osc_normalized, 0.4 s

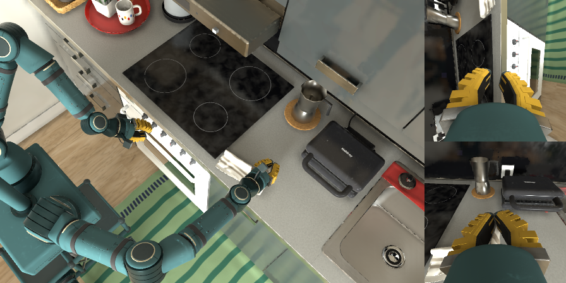R 691 -531 1059, 95 3 -31, 9 -98 17, 0. L 478 -118 1028, 67 -38 -64, -64 16 -75, 18. Camera 170 -710 2226, 34 30 -89, 71 -71 3

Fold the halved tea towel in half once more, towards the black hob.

[0.000, 0.000, 0.000, 0.000, 0.000, 0.000, 1.00, 0.000, 0.000, 0.000, 0.000, 0.000, 0.000, 0.63]
